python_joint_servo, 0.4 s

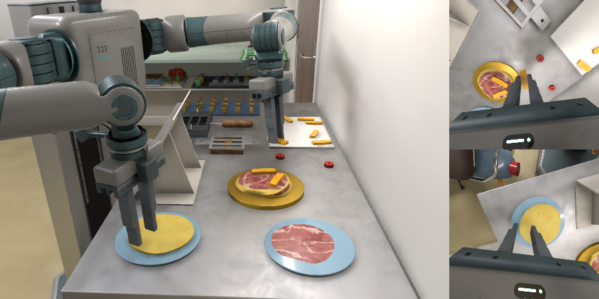R joints 91 70 -91 119 -89 88 -130, 497 -385 51, 0 4 -100, 0 100 4, 36. L joints 95 26 -91 106 -92 87 -115, 595 62 93, 13 -3 -99, 27 96 0, 18. Torso joints 657. Camera 913 -831 478, -43 81 -41, 89 46 -2
right.servo_j([1.587, 1.216, -1.594, 2.084, -1.546, 1.527, -2.277])
right.gripper.move(0.036)
left.servo_j([1.665, 0.455, -1.589, 1.856, -1.610, 1.512, -2.011])
left.gripper.move(0.018)
torso.move(0.657)

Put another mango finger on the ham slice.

right.servo_j([1.587, 1.216, -1.594, 2.085, -1.547, 1.526, -2.275])
left.servo_j([1.665, 0.242, -1.589, 1.712, -1.601, 1.488, -2.119])
left.gripper.move(0.015)
